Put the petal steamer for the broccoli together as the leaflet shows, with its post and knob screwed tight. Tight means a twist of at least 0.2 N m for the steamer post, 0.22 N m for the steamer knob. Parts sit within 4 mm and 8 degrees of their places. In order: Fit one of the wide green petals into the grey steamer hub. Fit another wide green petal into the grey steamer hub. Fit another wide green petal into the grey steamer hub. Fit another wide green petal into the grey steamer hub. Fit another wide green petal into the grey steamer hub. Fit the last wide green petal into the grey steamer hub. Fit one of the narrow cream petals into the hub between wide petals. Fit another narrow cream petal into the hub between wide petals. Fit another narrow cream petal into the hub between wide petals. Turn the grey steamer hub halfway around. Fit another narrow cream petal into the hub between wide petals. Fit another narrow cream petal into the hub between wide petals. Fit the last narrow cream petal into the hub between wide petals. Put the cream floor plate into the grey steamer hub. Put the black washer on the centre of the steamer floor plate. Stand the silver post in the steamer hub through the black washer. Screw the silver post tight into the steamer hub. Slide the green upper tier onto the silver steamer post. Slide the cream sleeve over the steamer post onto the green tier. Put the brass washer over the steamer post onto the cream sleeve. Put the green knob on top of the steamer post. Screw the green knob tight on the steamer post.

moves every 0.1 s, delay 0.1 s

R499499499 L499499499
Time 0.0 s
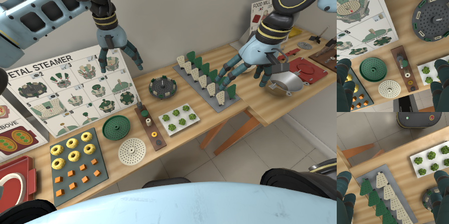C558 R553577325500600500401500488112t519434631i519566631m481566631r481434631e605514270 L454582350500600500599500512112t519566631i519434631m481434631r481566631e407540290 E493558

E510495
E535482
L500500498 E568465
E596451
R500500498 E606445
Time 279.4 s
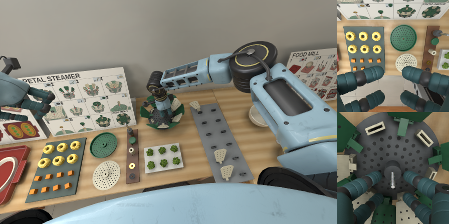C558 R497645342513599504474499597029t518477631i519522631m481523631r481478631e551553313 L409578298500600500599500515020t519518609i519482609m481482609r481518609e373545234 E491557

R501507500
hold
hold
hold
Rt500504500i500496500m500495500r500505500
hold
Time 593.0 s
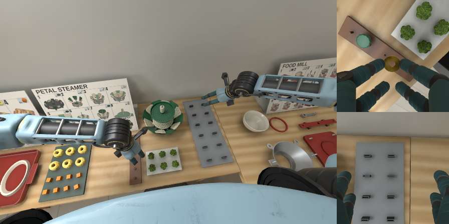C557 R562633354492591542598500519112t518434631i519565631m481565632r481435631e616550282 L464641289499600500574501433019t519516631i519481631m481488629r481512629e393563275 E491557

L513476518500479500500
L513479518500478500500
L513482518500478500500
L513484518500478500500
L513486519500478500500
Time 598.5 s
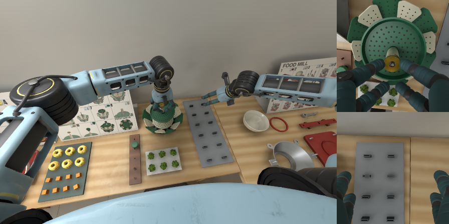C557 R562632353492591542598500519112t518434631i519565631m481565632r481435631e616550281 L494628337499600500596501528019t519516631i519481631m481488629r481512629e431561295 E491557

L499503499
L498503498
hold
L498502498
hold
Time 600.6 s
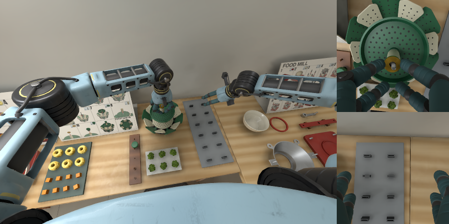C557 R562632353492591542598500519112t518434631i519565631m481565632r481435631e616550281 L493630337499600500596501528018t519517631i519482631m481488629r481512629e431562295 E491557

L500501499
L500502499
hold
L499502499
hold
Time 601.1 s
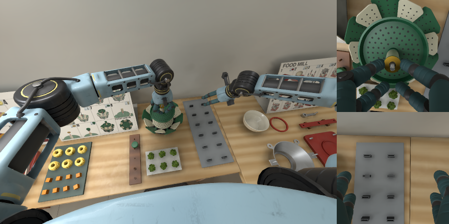C557 R562632353492591542598500519112t518434631i519565631m481565632r481435631e616550281 L494631338499600500596501528018t519516631i519482631m481488629r481512629e432562295 E491557

hold
L499499499
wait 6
Lt500499500i500502499
Lt500501500i500499500
Lt500503500i500498500m500497500r500503500
Lt500504500i500496500m500495500r500505500
L499500498t500510500i500490500m500488501r500512501
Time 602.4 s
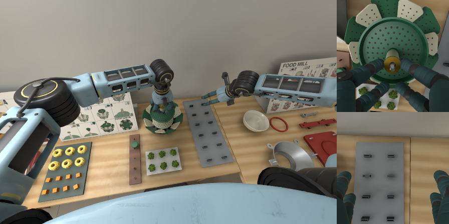C557 R562632353492591542598500519112t518434631i519565631m481565632r481435631e616550281 L494631338499600500596501528021t519518631i519481631m481487629r481512629e432562295 E491557

Lt500508500i500492500m500489501r500512501
Li500495500m500491501r500510501
Lm500494501r500506501
hold
Lr500502501
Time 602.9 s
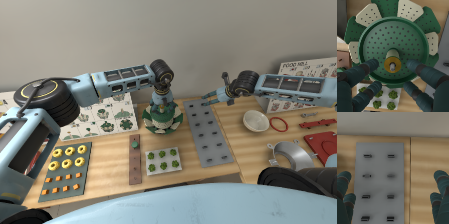C557 R562632353492591542598500519112t518434631i519565631m481565632r481435631e616550281 L494631337499600500596501528038t519527631i519473631m481475631r481525630e432562294 E491557

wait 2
L499494499
L499488498
L496480495
L491477491500499500500
L481480483500495500500
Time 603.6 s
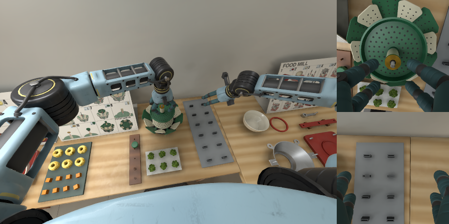C557 R562632353492591542598500519112t518434631i519565631m481565632r481435631e616550281 L494628337499600501596501528038t519527631i519473631m481473631r481527631e431561295 E491557

L472485476500490500500t500506500i500494500m500494500r500506500
L468492471499484500500t500507500i500493500m500493500r500507500
L468498469499480500500m500493500
L472503472499477500500
L476507475499476500500
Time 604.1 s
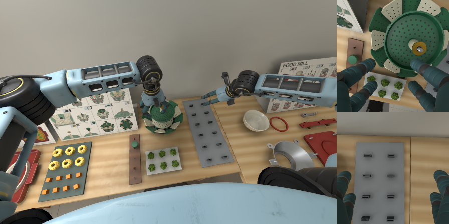C557 R562632353492591542598500519112t518434631i519565631m481565632r481435631e616550281 L484622329499600501591500542049t519533631i519468631m481468631r481532631e418558292 E491557

L479509480499476500500
L480511482499476500500
L481512483499476500500
L482512483500475500500
L483513483500475500500
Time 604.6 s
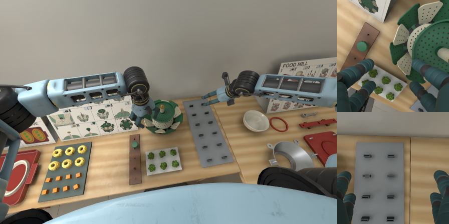C557 R562632353492591542598500519112t518434631i519565631m481565632r481435631e616550281 L476626321499600500572500569051t519534631i519466631m481466631r481533631e408560287 E491557

L484513482500476500500
L483515484499476500500
L483516486499476500500
L482520489500476500500
L483523489500476500500
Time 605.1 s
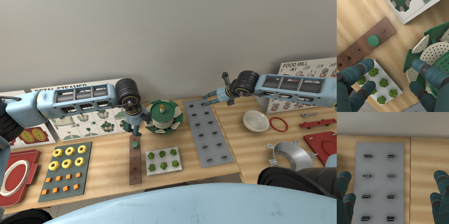C557 R562632353492591542598500519112t518434631i519565631m481565632r481435631e616550281 L469632314499600500544501590051t519534631i519466631m481466631r481533631e401563282 E491557

L482527488500476500500
L482529487500476500500
L483534486500478500500
L484538486500480500500
L486539487500486500500
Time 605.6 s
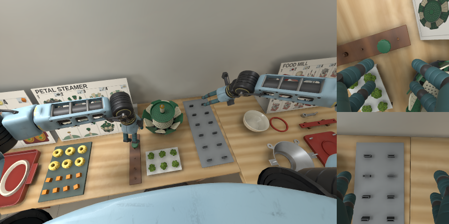C557 R562632353492591542598500519112t518434631i519565631m481565632r481435631e617550281 L462644310500600500508500600051t519534631i519466631m481466631r481534631e396570275 E491557

L488535489500491500500
L491527492
L494520494
L497512496
hold
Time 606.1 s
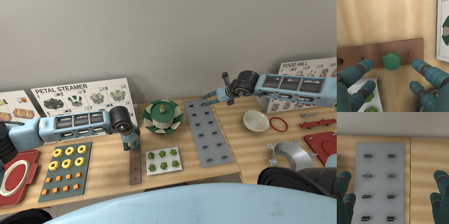C557 R562632354492591542598500519112t518434631i519565631m481565632r481435631e617550281 L458656306500600499498501600051t519534631i519466631m481466631r481534631e395574272 E491557

hold
hold
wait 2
L498503499t500495500i500505500m500505500r500495500e500498501
L497507499e501499501
L497513499t500495500m500505500r500495500
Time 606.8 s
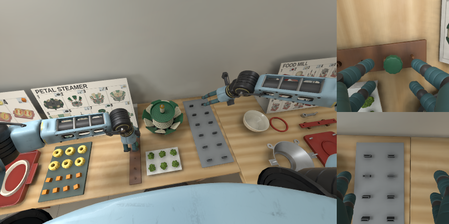C557 R562632354492591542598500519112t518434631i519565631m481565632r481435631e617550281 L457659306500600499498501600046t519531631i519469631m481469631r481531631e395575272 E491557

L498516499t500495500i500505500m500505500r500495500
L498516498t500498500i500503500
L498514498t500496499i500505499m500506499r500494499
L498510499t500498500i500502500m500503500r500497500
L499507500t500499500m500501500r500499500
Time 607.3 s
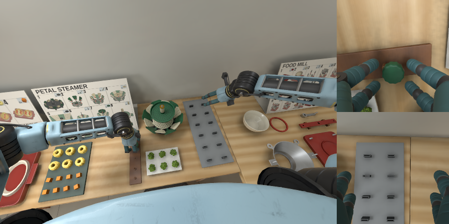C557 R562632354492591542598500519112t518434631i519565631m481565632r481435631e616550281 L456665306500600499498501600035t519525631i519474630m481475631r481525631e396577272 E491557

L499504500r500501500
Lt500501500
Lm500499500
Lr500501500
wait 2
Lt500495500i500504500m500505500r500495500
hold
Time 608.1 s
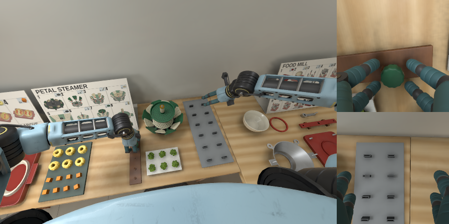C557 R562632354492591542598500519112t518434631i519565631m481565632r481435631e616550281 L456666306500600499498501600036t519526631i519474631m481474631r481526631e397578272 E491557

Li500504500
Lt500495500i500504500m500505500r500495500
Lt500495500i500504500m500505500r500495500
Li500504500m500505500
Lt500495500i500504500m500505500r500495500
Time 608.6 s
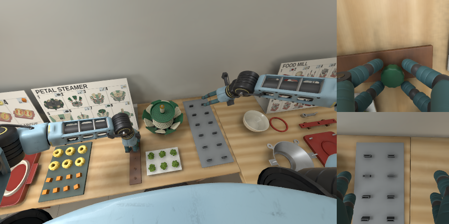C557 R562632354492591542598500519112t518434631i519565631m481565632r481435631e616550281 L456666306500600499498501600023t519519631i519479631m481481631r481519631e397578272 E491557

Lt500495500i500504500m500505500r500495500
Li500504500m500505500
Lt500495500i500504500m500505500r500495500
Lt500501500i500504500m500499500r500499500
Lt500501500i500504501m500499500r500501500
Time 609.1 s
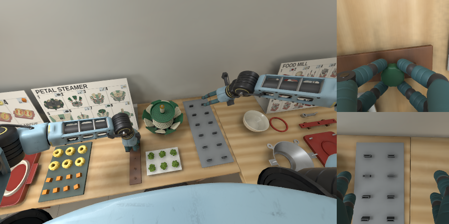C557 R562632354492591542598500519112t518434631i519565631m481565632r481435631e616550281 L456666306500600499498501600012t519513631i519485631m481486631r481514631e397578272 E491557

Lt500497499i500503499m500505498r500496498
Lt500492497i500507497m500512496r500490496
Lt500490497i500510495m500514495r500487495
hold
Lt499495498
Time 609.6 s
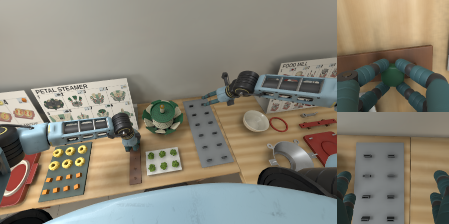C557 R562632354492591542598500519112t518434631i519565631m481565632r481435631e616550281 L456666306500600499498501600006t519510630i519488630m481489630r481512630e397578272 E491557

Lt499496498
L500499499i500509496m500508496r500489495
L500496499
L500493499t500496498i500509496
L500487499i500510496m500509496r500488495
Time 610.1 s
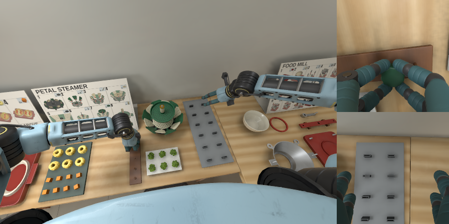C557 R562632354492591542598500519112t518434631i519565631m481565632r481435631e616550281 L456665306500600499498501600003t519507629i519489630m481492629r481511630e396577272 E491557

L500483499
L499477499
L500473499t499496498m500509496
L501467500500498500500t499495498i500511495r500487494
L502463502500496500500t499494498i500512495m500511495r500486494
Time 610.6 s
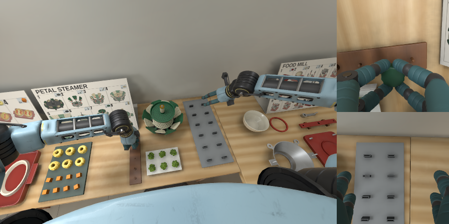C557 R562632354492591542598500519112t518434631i519565631m481565632r481435631e616550281 L456659306500600499498501600002t519507629i519489630m481493629r481511630e395575272 E491557

L504461504500491500500
L506460506500486500500
L507463507500481500500
L508466508499478500500e503488509
L508469508499477500500
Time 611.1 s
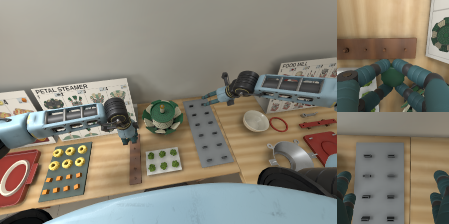C557 R562632354492591542598500519112t518434631i519565631m481565632r481435631e617550281 L459642308500600500481500598002t519507629i519489630m481493629r481510630e393569273 E491557

L508470509499476500500
L509472509500476500500
L509475509500476500500
L509478509500476500500
L510479510500476500500
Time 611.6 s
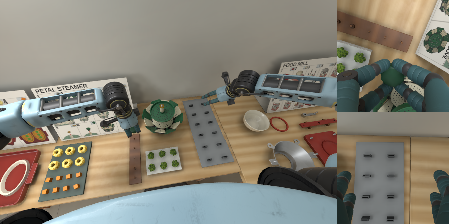C557 R562632354492591542598500519112t518434631i519565631m481565632r481435631e617550281 L462630312500600499449501586002t519507629i519489630m481493629r481510630e396565277 E491557

L510481510500476500500
L510483510500476500500
L510486510500476500500
L511487510500476499500
L512488511500476500500
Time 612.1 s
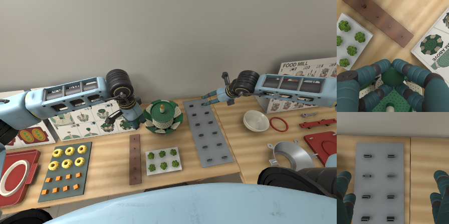C557 R562632354492591542598500519112t518434631i519565631m481565632r481435631e617550281 L466623316500600499426501567002t519507629i519489630m481493629r481510630e399564280 E491557

L514488512500476500500
L515489514500476500500
L516491515500476500500
L518492516500476499500
L519492517501476499500
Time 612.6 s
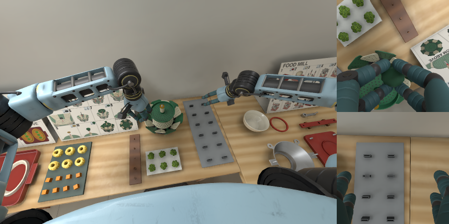C557 R562632353492591542598500519112t518434631i519565631m481565632r481435631e617550281 L472619322500600498407501538002t519507629i519489630m481493629r481510630e405563285 E491557

L519493519501476500500
L520495521501476500500
L522498523500477500500
L525499524500479499500
L525501523501484499500
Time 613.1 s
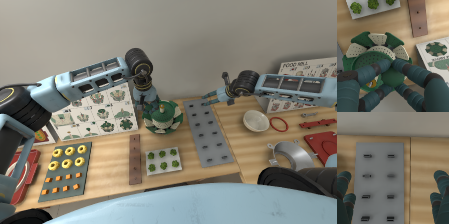C557 R562632353492591542598500519112t518434631i519565631m481565632r481435631e617550281 L480617330501600498400501505002t519507629i519489630m481493629r481510630e415563290 E491557

L524502521501490500500
L519502518501495500500
L516501515501498500500
L512501512
L509502508
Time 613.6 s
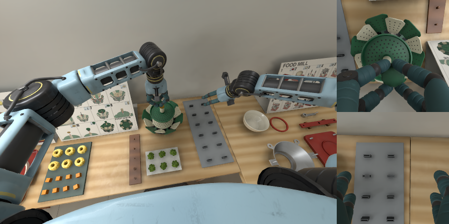C557 R562632353492591542598500519112t518434631i519565631m481565632r481435631e616550281 L489618339501600498401501489001t519507629i519489630m481493629r481510630e428563294 E491557

L505502505
hold
hold
hold
L499499498
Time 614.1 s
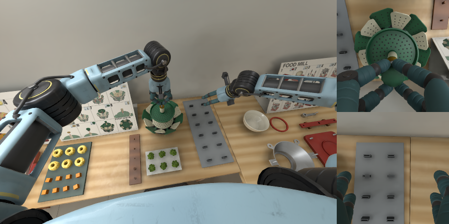C557 R562632353492591542598500519112t518434631i519565631m481565632r481435631e616550281 L492618342501600499401501489001t519507629i519489630m481493629r481510630e432563294 E491557

hold
L500500498
L500502499
L500504499
L500506499
L500506499
L500505499
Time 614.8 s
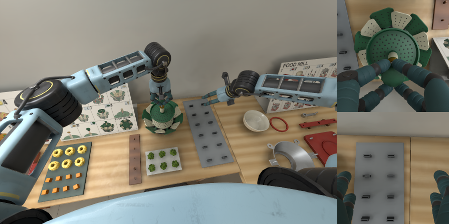C557 R562632353492591542598500519112t518434631i519565631m481565632r481435631e616550281 L492620342501600499401501489001t519507629i519489630m481493629r481510630e432564294 E491557

L500503499
hold
hold
L499500498
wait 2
L499500498
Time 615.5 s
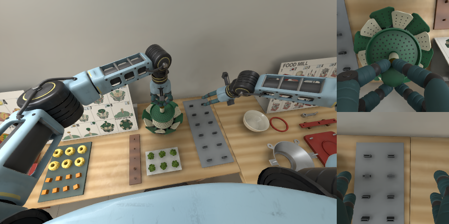C557 R562632353492591542598500519112t518434631i519565631m481565632r481435631e616550281 L493621342501600499401501489001t519507629i519489630m481493629r481510630e432564294 E491557

L498500497
hold
L498499497
hold
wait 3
L499500498
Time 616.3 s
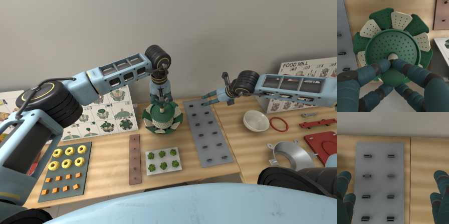C557 R562632353492591542598500519112t518434631i519565631m481565632r481435631e616550281 L492621341501600499401501489001t519507629i519489630m481493629r481510630e432564294 E491557

hold
L498501499
L499502499
hold
L500502499
hold
L500501498
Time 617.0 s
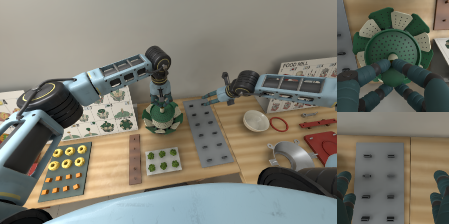C557 R562632353492591542598500519112t518434631i519565631m481565632r481435631e616550281 L492622342501600499401501489001t519507629i519489630m481493629r481510630e432564294 E491557

L500501498
L500501498
L500501499
L499501498
L499502498
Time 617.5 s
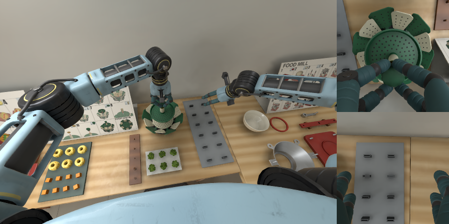C557 R562632353492591542598500519112t518434631i519565631m481565632r481435631e616550281 L493623342501600499401501489001t519507629i519489630m481493629r481510630e432565294 E491557

hold
L499501499
L499500499
L499500499
L499501499
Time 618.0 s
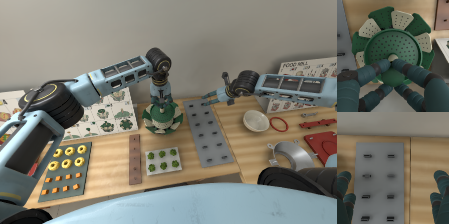C557 R562632353492591542598500519112t518434631i519565631m481565632r481435631e616550281 L493624342501600499401501489001t519507629i519489630m481493629r481510630e432565294 E491557

L499502500
hold
L499499499
hold
hold
hold
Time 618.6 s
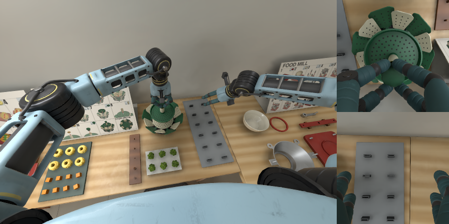C557 R562632354492591542598500519112t518434631i519565631m481565632r481435631e616550282 L493624342501600499401501490001t519507629i519489630m481493629r481510630e432565294 E491557

hold
hold
L499500499500503500500
L499500500500511499500
L499501499500523499500
L499502499501538499500
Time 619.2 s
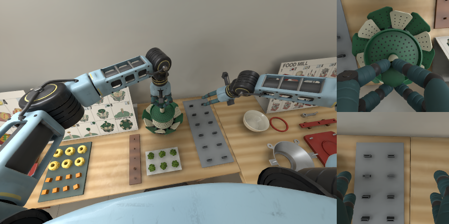C557 R562632353492591542598500519112t518434631i519565631m481565632r481435631e616550281 L493624342501600499400501496001t520506629i519489630m481494629r481510630e432565294 E491557

L499502499501550499500
L499501499501558500500
L499501499501561500500
L499501499501562499500
L498501499501562499500
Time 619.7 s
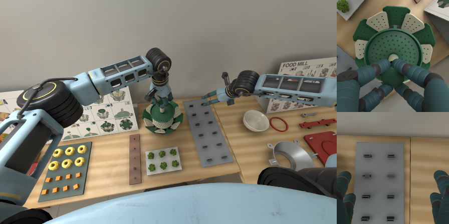C557 R562632354492591542598500519112t518434631i519565631m481565632r481435631e616550281 L493624342501600499422501562001t520506629i519489630m481494629r481510630e432564295 E491557

L498501500501562499500
L499501500501562499500
L499501499501562499500
L499501499501562499500
L499501499501562499500
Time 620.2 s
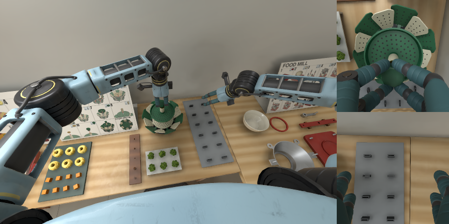C557 R562632354492591542598500519112t518434631i519565631m481565632r481435631e616550281 L493624342501600499506501600001t520506629i519489630m481493629r481510630e432562295 E491557

L499501499501562499500
L499501499501562499500
L499501499501562499500
L499501499501562499500
L499501499501561499500
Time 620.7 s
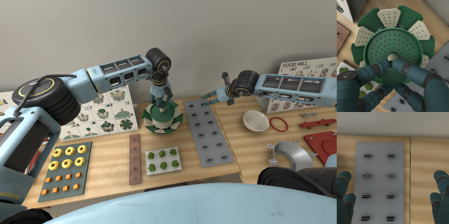C557 R562632354492591542598500519112t518434631i519565631m481565632r481435631e616550281 L493624342501600499575500567001t520506629i519489630m481493629r481510630e432561295 E491557

L499501499501561499500
L499501499501562499500
L499501499501562499500
L499501499500562499500
L499501499500562499500
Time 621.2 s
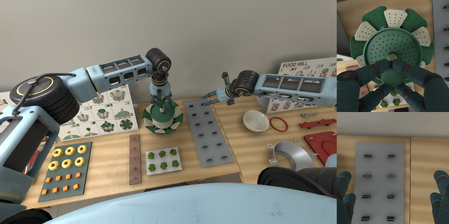C557 R562632354492591542598500519112t518434631i519565631m481565632r481435631e616550281 L493624342501600499599499487001t520506629i519489630m481494629r481510630e432560295 E491557

L499501499501562499500
L499501499501562499500
L500501499501562499500
L500501499501562499500
L500501499500562499500
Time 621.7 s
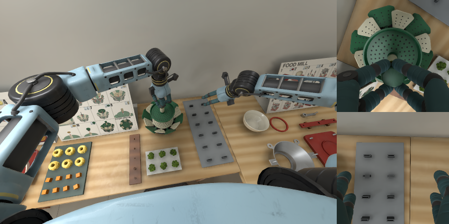C557 R562632354492591542598500519112t518434631i519565631m481565632r481435631e616550281 L493624342501600499546499411001t520506629i519489630m481494629r481510630e432559295 E491557

L500501499500562499500
L499501499500562499500
L499501499501562499500
L499501499501559499500
L499501498501550499500
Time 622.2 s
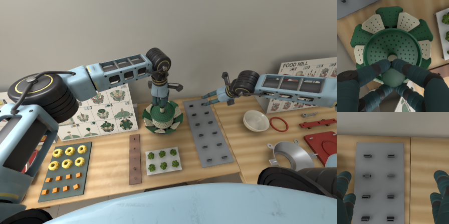C557 R562632353492591542598500519112t518434631i519565631m481565632r481435631e616550281 L493624342501600499470499404001t520506629i519489630m481494629r481510630e432559295 E491557

L499501498500538500500
L499501498500523500500
hold
hold
hold
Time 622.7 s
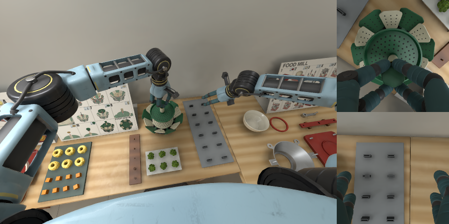C557 R562632353492591542598500519112t518434631i519565631m481565632r481435631e616550281 L492624342501600499434500425001t520506629i519489630m481494629r481510630e432559295 E491557

hold
L499499499t499496497i500511495m500509495
Lt499503500i500504498m500501499r500496498
Lt499513501i500493500m500489501r500508500
Lt499518502i500486501m500482502r500515501
Lt499518502i500485502m500480502r500516501
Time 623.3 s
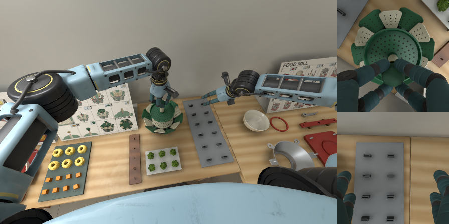C557 R562632353492591542598500519112t518434631i519565631m481565632r481435631e616550281 L492624342501600499434500425010t519513630i519487629m481490629r481512630e432558295 E491557

L499500498t499512501m500484501r500513501
Lt500504501i500495501m500494501r500505501
Lt500499500i500499500m500499500
L499500498500497500500t500498500r500499500
L499500498500487500500
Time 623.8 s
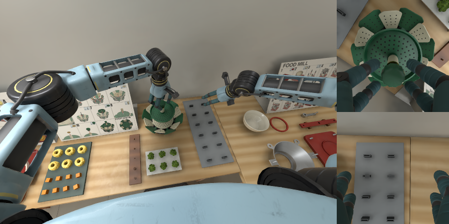C557 R562632353492591542598500519112t518434631i519565631m481565632r481435631e616550281 L492624342501600499434500425035t518526631i519474631m481474631r481526631e432559295 E491557

L499500498500473500500
L499500499500456500500
L499500499499442500500
L499500499499434501500
L499500499499430501500
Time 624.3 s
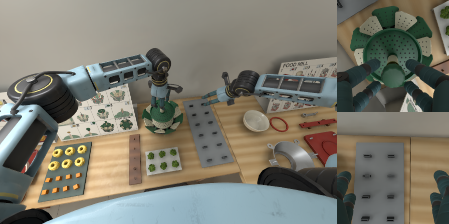C557 R562632353492591542598500519112t518434631i519565631m481565632r481435631e616550281 L492624342501600499479499402034t518525631i519475631m481474631r481525631e432559295 E491557

L499500499500429501500
L499499499500429501500
L499499498500429501500
L499499498499429501500
L499500498500429501500
